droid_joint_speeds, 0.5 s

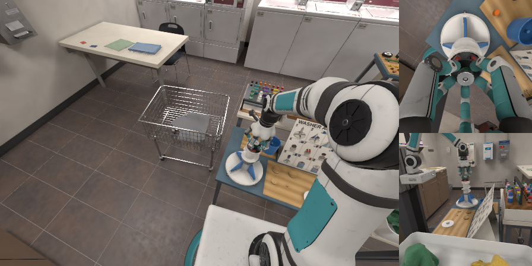R joints -8 16 116 0 47 114, 517 64 1001, 0 -1 -100, -27 -96 0, 38, tips 0 -28 146, 26 -9 146, 15 21 146, -16 21 146, -25 -9 146. Torso joints 705. Base. Camera 14 208 1644, 59 17 -79, 28 -96 0

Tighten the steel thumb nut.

[0.00, 0.00, -0.01, 0.01, 0.01, -1.93, 0.74, 0.000, 0.000, 0.000, -0.002, 0.002, 0.000, 0.000, 0.000, 0.000, 0.000, 0.000, 0.000, 0.000, 0.000, 0.000, 0.000, 0.000, 0.000, 0.000]
